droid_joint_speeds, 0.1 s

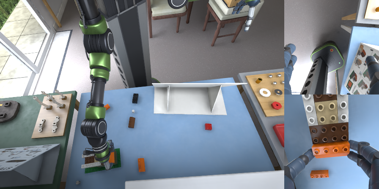R joints 42 -1 72 15 -33 157, 398 -488 89, -1 -1 -100, -88 48 0, 58, tips 0 -39 145, 12 37 146, -12 37 146. L joints 54 -7 119 42 -107 105, 328 441 329, 0 0 -100, 82 -58 0, 126, tips 0 75 145, 12 -74 147, -12 -74 147. Torso joints 831. Base. Camera 634 -374 863, -46 24 -86, 60 79 -10

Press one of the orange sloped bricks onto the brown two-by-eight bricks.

[-0.01, 0.04, -0.07, 0.01, 0.04, -0.01, 0.66, 0.000, 0.000, 0.000, 0.000, 0.000, 0.000, 0.000, 0.000, 0.000, 0.00, 0.00, 0.00, 0.00, 0.00, 0.00, 0.00, 0.000, 0.000, 0.000, 0.000, 0.000, 0.000, 0.000, 0.000, 0.000, 0.000, 0.000, 0.000, 0.00]
